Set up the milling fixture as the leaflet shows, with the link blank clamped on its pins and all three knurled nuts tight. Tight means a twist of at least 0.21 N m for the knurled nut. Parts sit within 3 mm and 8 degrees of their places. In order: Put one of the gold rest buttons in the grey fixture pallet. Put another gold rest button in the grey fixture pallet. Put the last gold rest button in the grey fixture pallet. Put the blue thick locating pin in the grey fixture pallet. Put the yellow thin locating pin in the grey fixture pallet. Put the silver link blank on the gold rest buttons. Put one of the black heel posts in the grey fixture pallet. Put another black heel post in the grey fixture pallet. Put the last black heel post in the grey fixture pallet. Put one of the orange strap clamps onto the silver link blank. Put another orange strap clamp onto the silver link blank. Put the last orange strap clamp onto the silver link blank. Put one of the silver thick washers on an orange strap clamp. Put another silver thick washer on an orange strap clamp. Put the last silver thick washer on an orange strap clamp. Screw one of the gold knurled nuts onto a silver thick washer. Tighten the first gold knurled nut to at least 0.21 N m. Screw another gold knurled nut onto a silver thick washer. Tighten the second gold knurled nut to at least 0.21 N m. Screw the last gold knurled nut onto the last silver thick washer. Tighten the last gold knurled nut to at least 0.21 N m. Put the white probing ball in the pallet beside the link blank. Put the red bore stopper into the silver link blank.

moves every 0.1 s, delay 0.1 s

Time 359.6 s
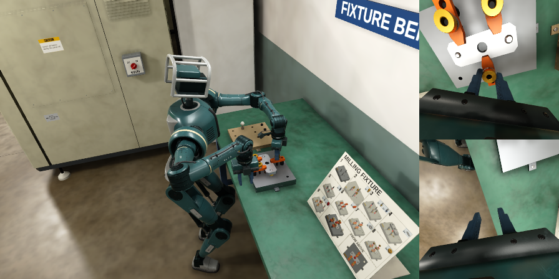C535 R520732494500600501599499513038e459676449 L566747553500600500539500592030e550698626

L500500501500507500500
L500500501
hold
L500500501500506500500
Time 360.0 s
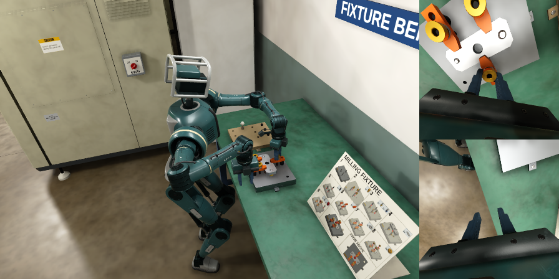C535 R520732494500600501599499513038e459676449 L566747553500600499550500586029e550699626

L500500500500517500500
L500500500500519500500
L500500500501511500500
hold
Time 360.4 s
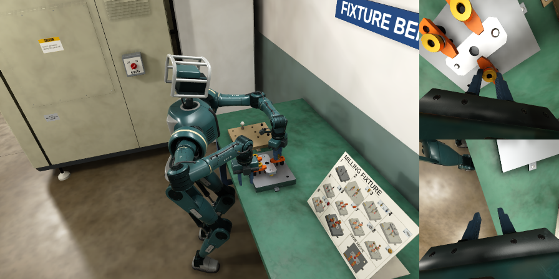C535 R520732494500600501599499513038e459676449 L566747553500600499566500575028e550699626

L500500501500500500500
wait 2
L500500500500511500500e501497501
L500500500500521500500
L500500500500519500500
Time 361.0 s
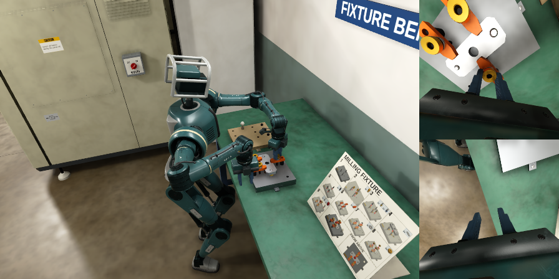C535 R520732494500600501599499513038e459676449 L566747553500600500570500571028e550698626

hold
hold
L501500501
L501500501500501500515
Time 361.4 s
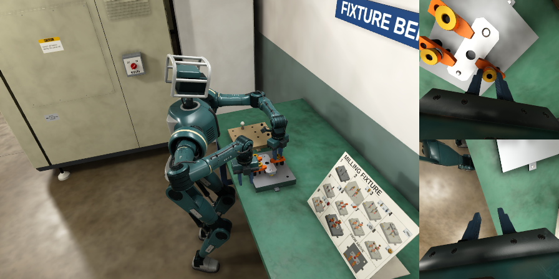C535 R520732494500600501599499513038e459676449 L566747553500600500580500559028e550698626

L501500501500501500510
hold
hold
hold
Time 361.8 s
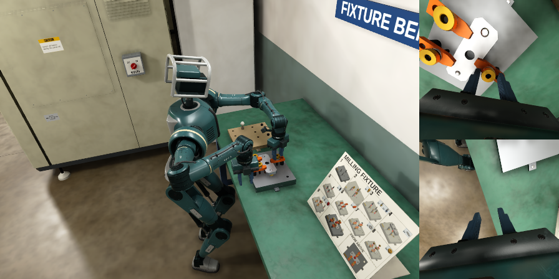C535 R520732494500600501599499513038e459676449 L566747553500600500581500559038e550698626

hold
R502492497 L499487499
R506484493 L499476502
R514481484 L500475519
R522485475 L502484540e502493537
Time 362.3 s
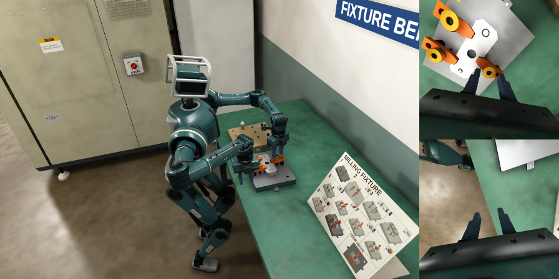C535 R521728492501600501599499513038e458675449 L566742553500600499581500559038e550696626

R528491469 L503492553e500496550
R530497467 L503497556e496500555
R528501468 L501499557e492501555
R525502472 L501500559
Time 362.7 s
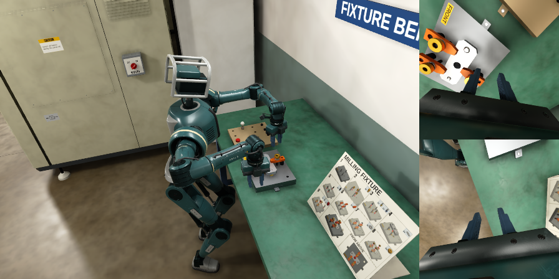C535 R531724480500600501599500513038e462672451 L567737572501600499581500559038e550694645

R518504481 L501500559501500500500
R511505488 L501500559
R505505494 L501500559
R502502498 L500502556
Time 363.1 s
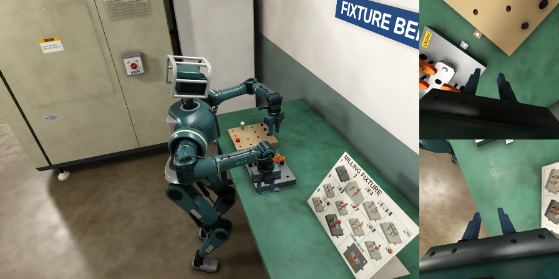C535 R539726471500600501599500513038e466671452 L568737597501600499581500559038e544695667

L500509548
L500517539e479505530
L500522523
L500522508
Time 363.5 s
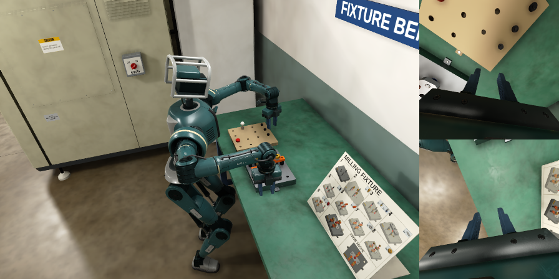C535 R539726471501600501599499513038e466671452 L568741617501600500581500559038e535698684

L500515500
hold
hold
hold
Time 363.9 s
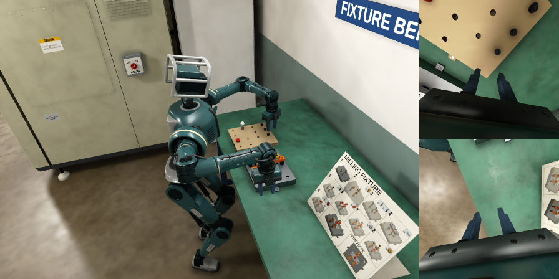C535 R539726471500600501599499513038e466670452 L568747619501600500581500559038e533700685

B500499501
B501496505
B501491511
B502485518
B503480524
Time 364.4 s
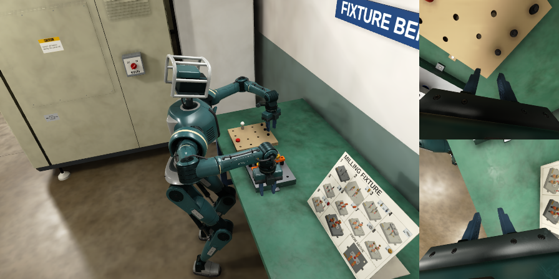C535 R541726470501600501599499514038e468670450 L568747619501600500580500560038e532700685

B504476529
B505473533
B505470537
B506467540
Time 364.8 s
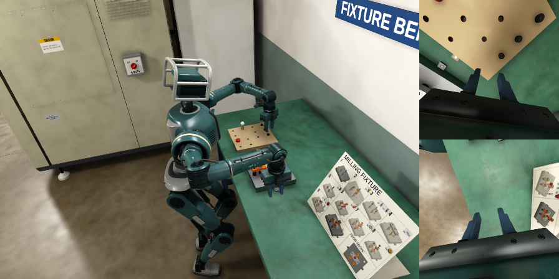C535 R550726468500600501598499522038e479670442 L565747619501600500575500566038e524700681

B506463544
B507462546
B507462547
B507461547
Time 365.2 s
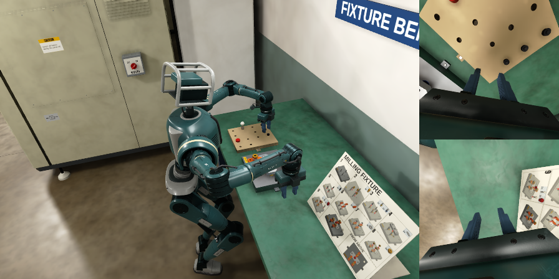C535 R564726466500600501594499534038e496670432 L560747617501600500566500575038e512700674

L500501500 B507462546
B507463545
B507465543
B506468539
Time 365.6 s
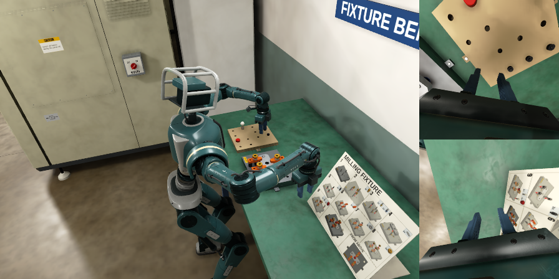C535 R579726466500600501589499546038e517670423 L555747616501600500556500583038e499700666

B505471536
B504474532
B503478527
B503483521
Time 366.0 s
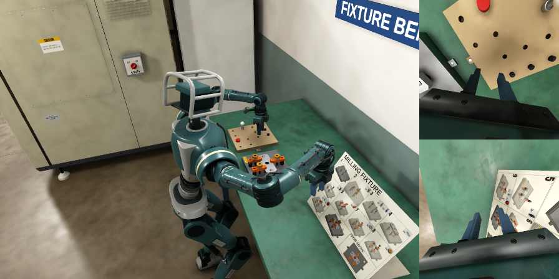C535 R591726468500600501583500556038e534670418 L551747614501600500546500589038e491700657

B502488515
B501492509
hold
hold
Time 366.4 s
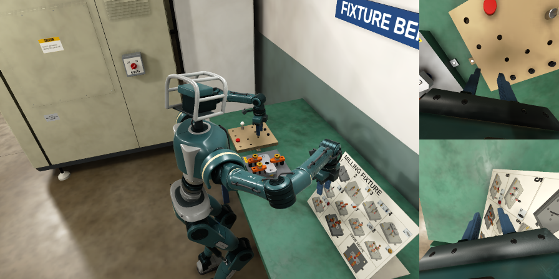C535 R597726469500600501580500559038e542670417 L550747613501600500542500591038e487700653

hold
hold
hold
L495496508500495500500
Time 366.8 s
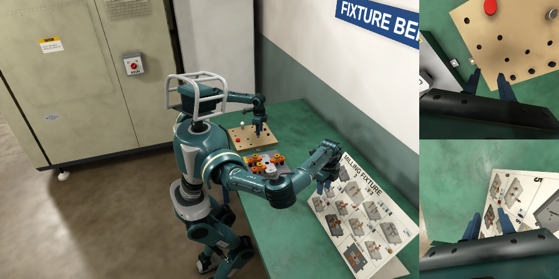C535 R597726469500600501580499560038e542670417 L550747613501600500542500591038e487700653

L490492517500489500500
L484493528500482500500
L479498535500476500500
L476500540500472500500
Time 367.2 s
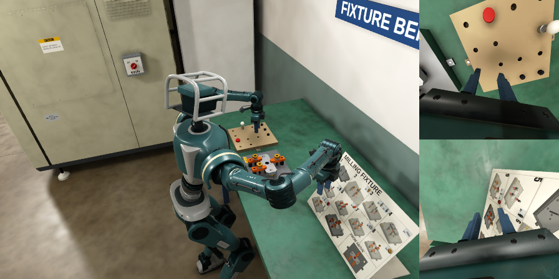C535 R597726469500600501580499560038e542670416 L546745619501600500529500596038e481699655

L475499541500471500500
L475499542500471501500
L475500543500471501500
L478501539500474500500
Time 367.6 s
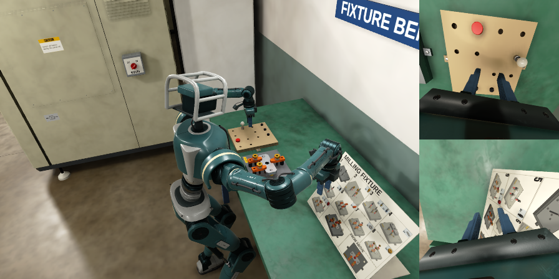C535 R597726469500600501580499560038e542670416 L536744636500600500488500599038e465699659

L481502533500477500500
L487504524500486500500
L492506517500494500500
L496505508
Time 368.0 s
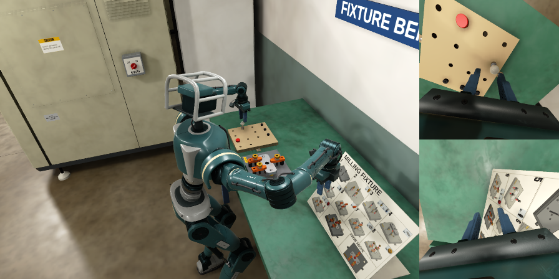C535 R597726469500600501580499560038e542670416 L529745650500600500457500590038e455699659

L498502503
hold
hold
L500507500
L500515501
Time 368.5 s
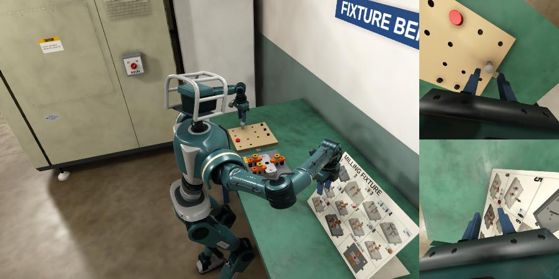C535 R597726469500600501580499560038e542670416 L528746653500600500456500590038e453699659

L500518501
L500515500
L499512499
L499509499
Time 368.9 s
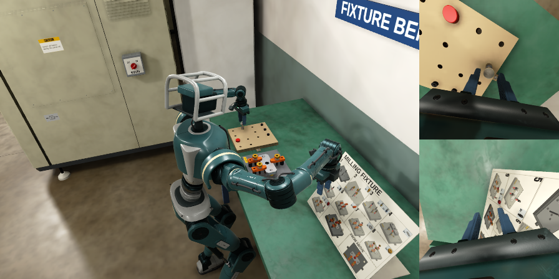C535 R597726469500600501580499560038e542670416 L528753653500600500456500590038e453701659

L500505500
hold
hold
L500500500500499500462
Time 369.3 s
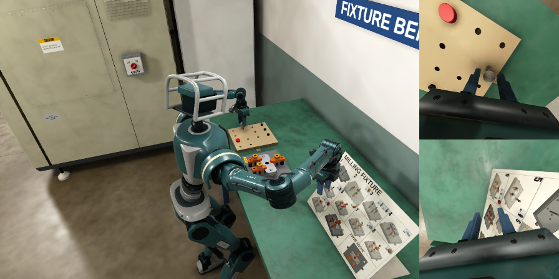C535 R597726469500600501580499560038e542670416 L528755653500600500456500590038e453701659

hold
L500500500500500500500
hold
hold
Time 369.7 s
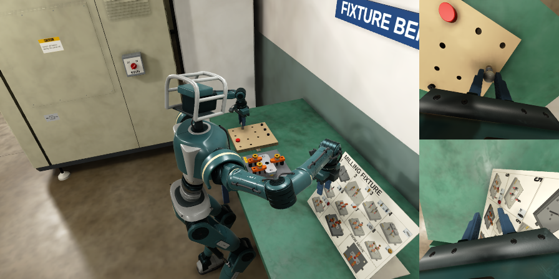C535 R597726469500600501580499560038e542670416 L528755653500600500456500590024e453701659

hold
L500488500
L499474499e501492501
L499459499500502500500e501490501
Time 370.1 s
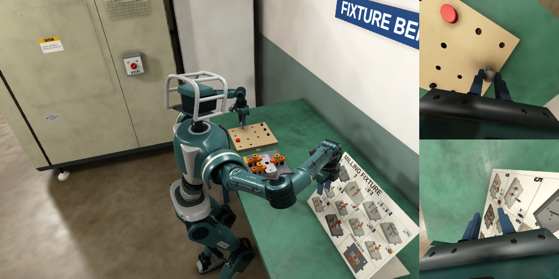C535 R597726469500600501580499560038e542670416 L528752653500600500456500590024e453701659

L499451498500504500500e504490500
L503452489500505500500e511490500
L509457478500505500500
L516471464500505501500
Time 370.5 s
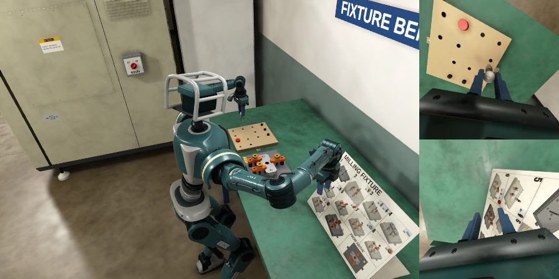C535 R597726469500600501580499560038e542670416 L528733650501600500461500592024e454697659

L521483454500505501500
L522494449500505500500
L522499449500505500500
L521501449499505500500e538494493
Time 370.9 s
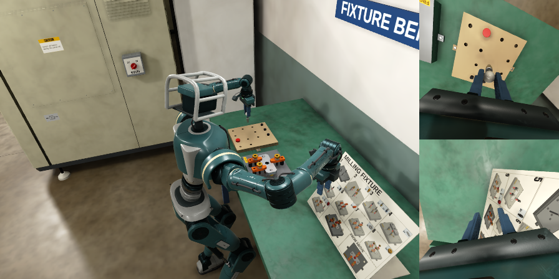C535 R597726469500600501580499560038e542670416 L536727630500600500468500595024e468694658

L521500450499505500500
L520499451500505499500
L520500450500505500500
L521500449499505500500e542490481
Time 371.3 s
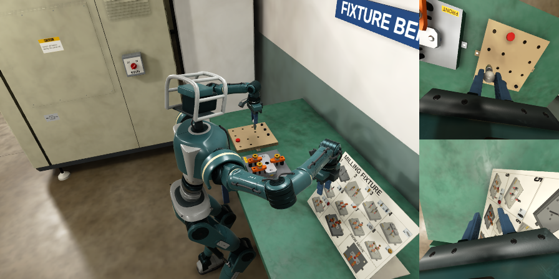C535 R597726469500600501580499560038e542670417 L544727609500600500475500597024e485692654

L522500449499505500500e540484478
L522500449500505499500e541487474
L521501448500505499500e541493471
L520501448500505500500e539495468
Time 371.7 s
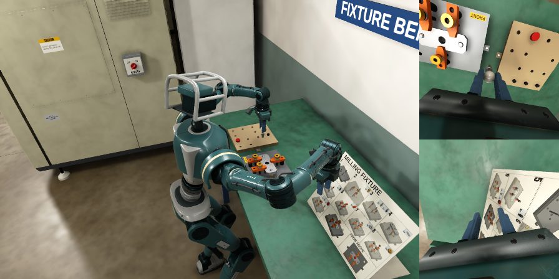C535 R597726469500600501580499560038e542670417 L553727588500600500482500598024e502688644

L520500448499506500500e537495465
L521500449499506500500e535496462
L521500450500505499500e532496460
L521501449500505499500e530497457
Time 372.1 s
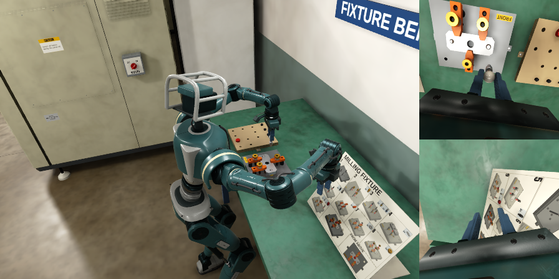C535 R597726469500600501580499560038e542670417 L561727566499600500490500599024e518686630

L522500448500505499500e527497454
L521500450500505500500e523498453
L521502450499505500500e520498451
L520509452499505499500
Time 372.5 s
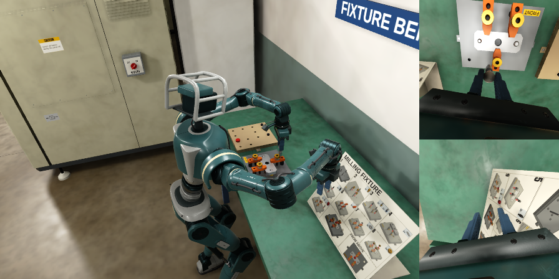C535 R597726469500600501580500560038e542670417 L569728545499600500497500600024e529684610

L518518458500505499500
L511530471500505499500
L505537486500504499500
L502534497499503500500
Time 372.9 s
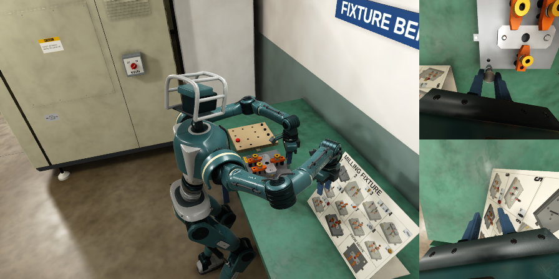C535 R597726469500600501580499560038e542670417 L575737529500600500504500600024e534687592

L501525500
L501513500
hold
hold
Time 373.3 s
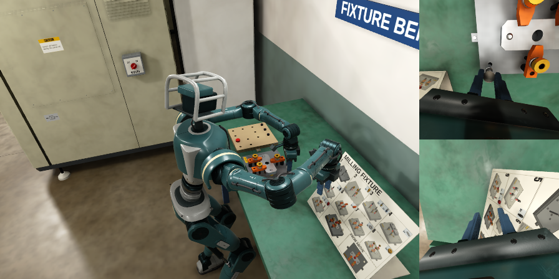C535 R597726469500600501580499560038e542670416 L575746529499600499506501600024e535694592

hold
L499501502
L497503504
L497504503
L499505501
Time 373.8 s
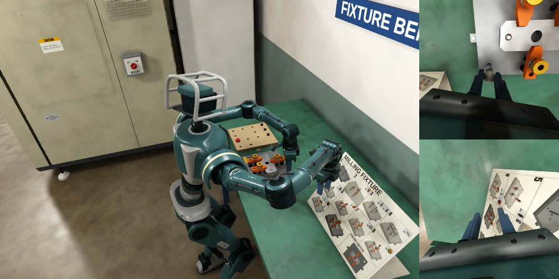C535 R597726469500600501580499560038e542670416 L574746530500600499506501600024e535694593

L500507500e500499500
L500508500
hold
L500503501
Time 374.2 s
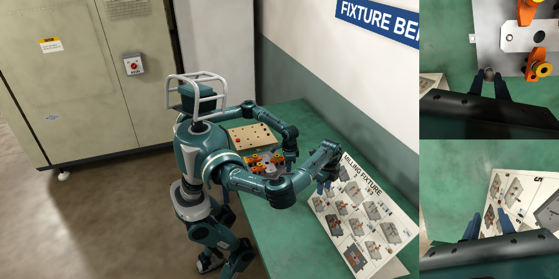C535 R597726469500600501580499560038e542670416 L574749530500600499506501600024e535694594

hold
hold
L500504501
L500508501
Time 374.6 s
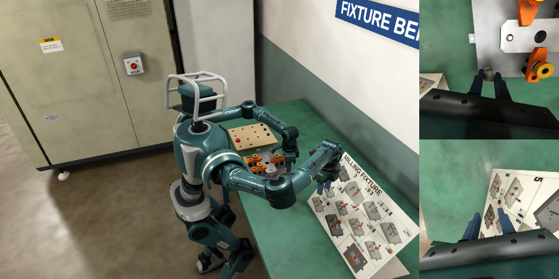C535 R597726469500600501580499560038e542670416 L574749530500600499506501600024e535695594

L500508501
L500505501501500500515
L500502501501500500510
hold
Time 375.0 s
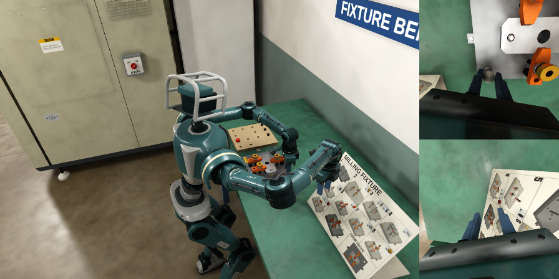C535 R597726469500600501580499560038e542670416 L574752530500600499506501600031e535696594

hold
hold
hold
L499488500
L498476503
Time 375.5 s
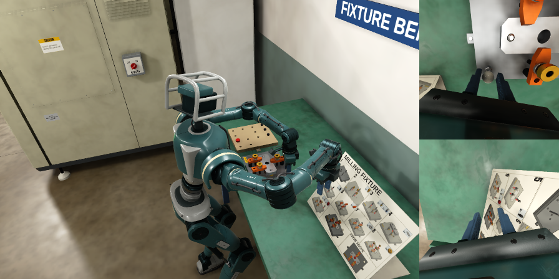C535 R597726469500600501580499560038e542670417 L574752530499600500506500600034e535696594

L490470515500499499500
L481474529500498500500
L475481539500497500500
L472488545500496500508e481491548
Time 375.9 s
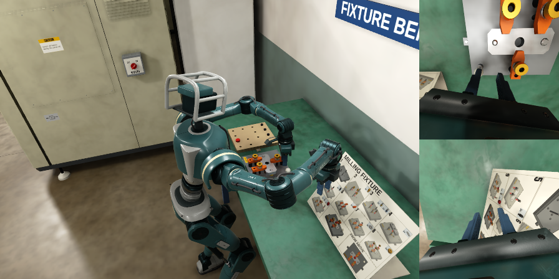C535 R597726469500600501580499560038e542670416 L569741538500600500504500600034e533692601

L471495546500496500500
L470498546500496501500
L470500545500497501500
L471501544500497501500
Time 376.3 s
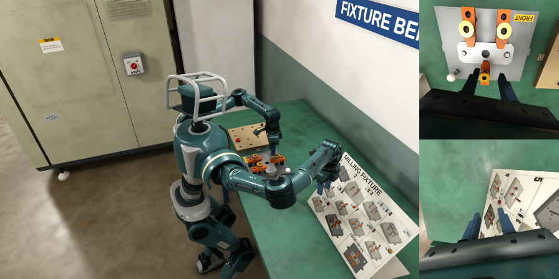C535 R597726469500600501580499560038e542671416 L558738557501600499498501600042e524690621

L470501546501496501500
L470501547501496501500e460502540
L469501547500496501500e456501537
L469502545500497501500e454503533
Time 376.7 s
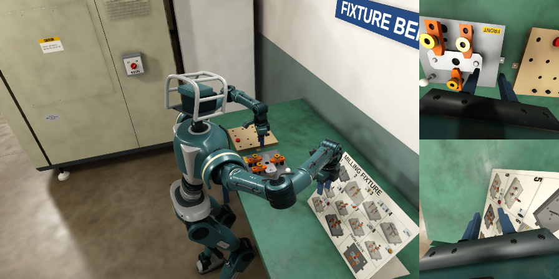C535 R597726469500600501580499560038e542670416 L546739576501600500493500600042e510691639

L469503544500497501500e451503529
L470503544500496500500
L471505545501496500500
L471508546501496501500
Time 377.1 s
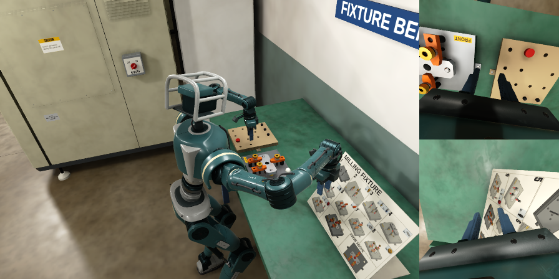C535 R597726469500600501580499560038e542671416 L533740595501600499488501599042e489692652

L472513545500497501500
L473517542500497500500
L476523537501497500500
L479528530501497500500
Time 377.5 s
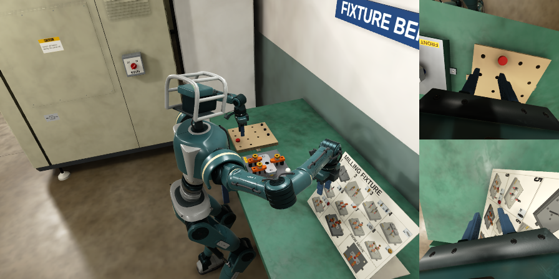C535 R597726469500600501580499560038e542670416 L522746614501600500483501599042e465696659

L487527518
L494521509500499500500
L499512503
hold
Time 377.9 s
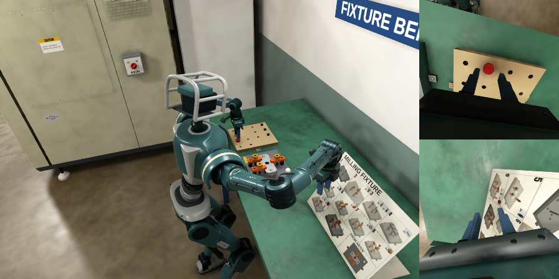C535 R597726469500600501580499560038e542670416 L517756621501600500481500598042e453699659

hold
hold
L500507499
L500514498
L500514498
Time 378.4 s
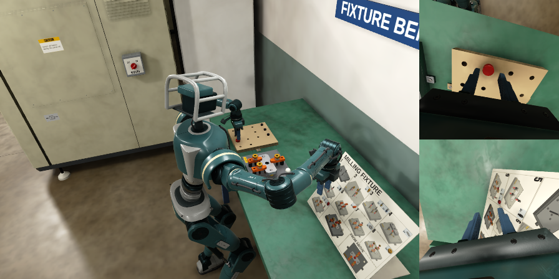C535 R597726469500600501580499560038e542670416 L518758620501600500481500598042e453700659

L500508500
L500506500
L500507500
hold
